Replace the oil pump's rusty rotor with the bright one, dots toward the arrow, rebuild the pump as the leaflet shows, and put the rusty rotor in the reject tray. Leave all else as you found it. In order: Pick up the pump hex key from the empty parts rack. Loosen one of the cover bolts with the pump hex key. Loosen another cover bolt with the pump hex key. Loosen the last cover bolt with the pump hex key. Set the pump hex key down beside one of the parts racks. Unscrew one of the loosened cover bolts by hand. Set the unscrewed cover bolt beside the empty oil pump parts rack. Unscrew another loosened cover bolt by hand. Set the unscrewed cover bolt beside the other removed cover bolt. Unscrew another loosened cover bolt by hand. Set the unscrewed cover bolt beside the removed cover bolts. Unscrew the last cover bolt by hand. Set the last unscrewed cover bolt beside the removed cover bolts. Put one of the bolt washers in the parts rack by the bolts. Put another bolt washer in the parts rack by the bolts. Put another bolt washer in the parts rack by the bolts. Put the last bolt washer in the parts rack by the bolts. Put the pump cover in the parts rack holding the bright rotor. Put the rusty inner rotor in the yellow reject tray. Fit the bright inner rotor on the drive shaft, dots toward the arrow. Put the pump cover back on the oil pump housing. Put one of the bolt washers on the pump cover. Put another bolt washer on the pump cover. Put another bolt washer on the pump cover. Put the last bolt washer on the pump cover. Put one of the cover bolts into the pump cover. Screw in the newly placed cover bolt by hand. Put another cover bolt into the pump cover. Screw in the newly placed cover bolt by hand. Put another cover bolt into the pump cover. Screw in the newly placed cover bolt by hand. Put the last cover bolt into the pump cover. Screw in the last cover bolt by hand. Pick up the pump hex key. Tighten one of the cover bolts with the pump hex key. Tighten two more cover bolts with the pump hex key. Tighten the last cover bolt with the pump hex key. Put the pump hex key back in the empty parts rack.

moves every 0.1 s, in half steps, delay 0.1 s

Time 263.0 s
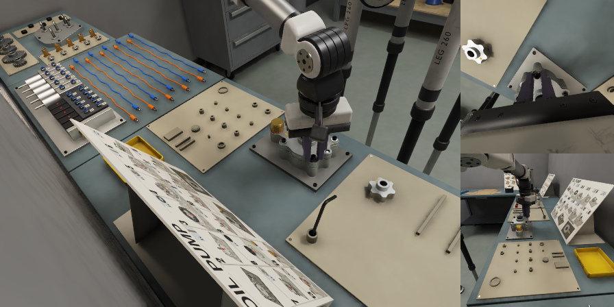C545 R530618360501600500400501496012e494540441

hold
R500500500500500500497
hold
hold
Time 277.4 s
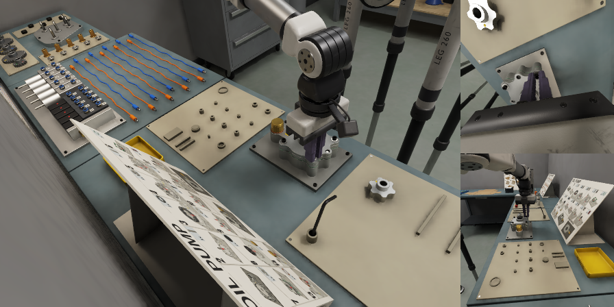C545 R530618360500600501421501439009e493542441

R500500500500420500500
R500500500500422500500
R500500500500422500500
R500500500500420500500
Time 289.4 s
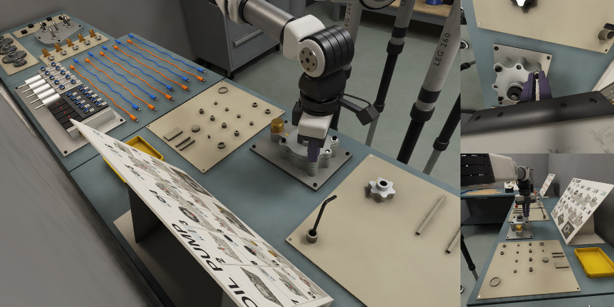C545 R530618360499600500469500405009e491553442

R500498498500392500500
R500498498500392500500
R500498498500392498500
R500498498500392500500
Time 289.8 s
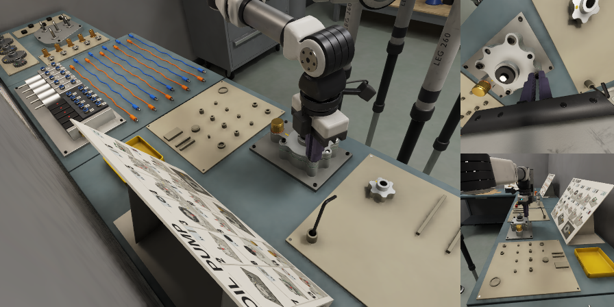C545 R530618360499600500548501412009e491556442

R500498500500392500500
R500496500500396500500
R500496500500414500500
R500496500500434500500
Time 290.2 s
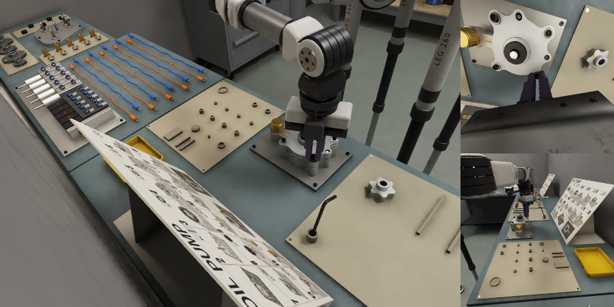C545 R530618361500600500596500474009e491558442

R500496500500464500500
R500496500500488500500
hold
hold
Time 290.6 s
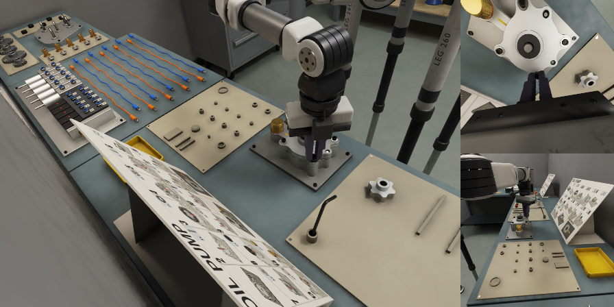C545 R530618361500600500600500505009e491558442

R500500500500500500500
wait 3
R500500500500500500507
hold
hold
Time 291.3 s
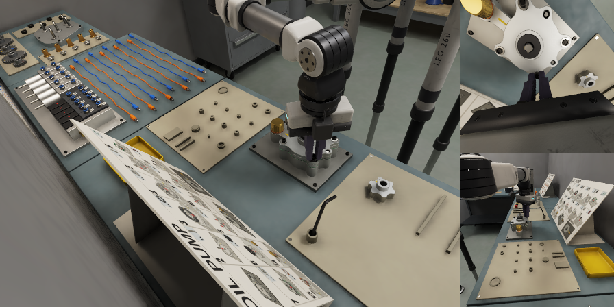C545 R530618361500600500600500505009e491558442

hold
R500500500500502500500
R500500500500522500500
R500498500500546500500
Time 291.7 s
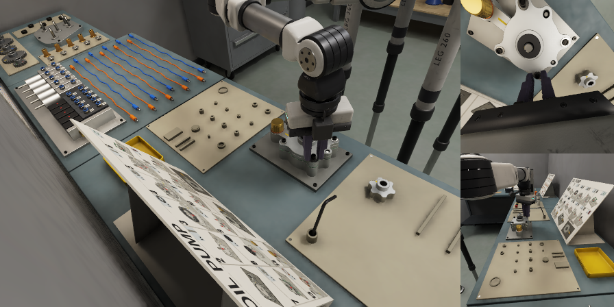C545 R530618361500600500600500504016e491558442

R500498500500572500500
R500500500500594500500
R500500500500604500500
R500500500500608500500
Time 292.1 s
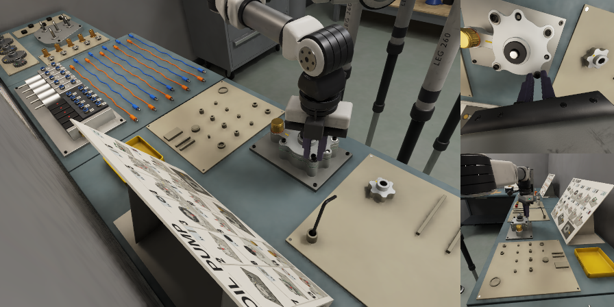C545 R530618360500600500589500455016e491557442

R500500500500608500500
R500500498500608500500
R500500498500608500500e500492500
R500500500500608500500
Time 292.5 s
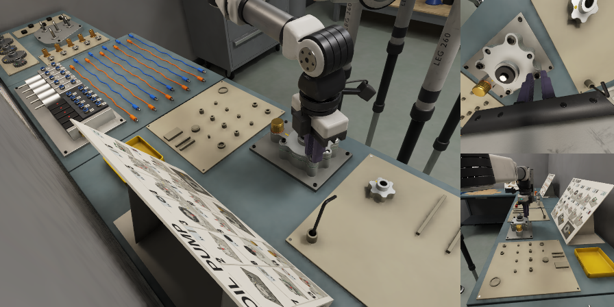C545 R530618360500600500528501404016e491553442

R500500502498608500500
R500500502498608502500
R500500500500606500500
R500500500500606500500
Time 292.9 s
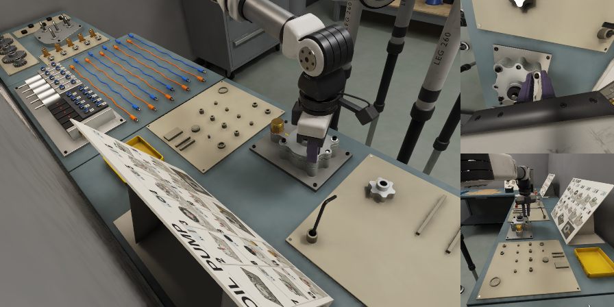C545 R530618360499600500450500414016e491551442

R498500500500608500500
R500500500500608500500
R500500500500608500500
R500500500498608500500
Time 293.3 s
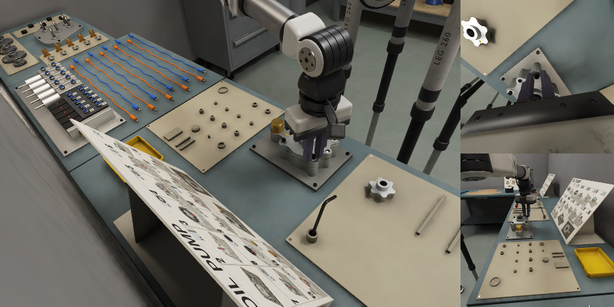C545 R529618360500600501403500477016e492547442

R500500500498608500500e504488502
R500500502500608500500
R500500500500606500500
R500500500500606500500
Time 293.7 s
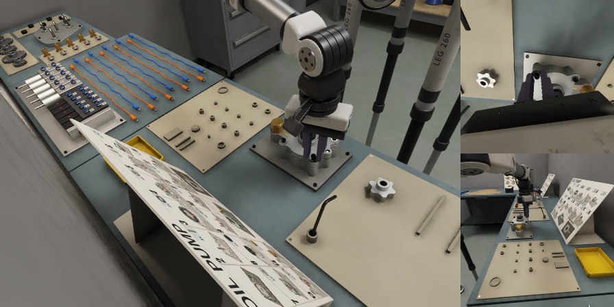C545 R529618360500600500416500555016e493544442

R500500500500608500500
R500500500500608500500
R500500500500608500500e506482498
R500500500500606500500e496512500
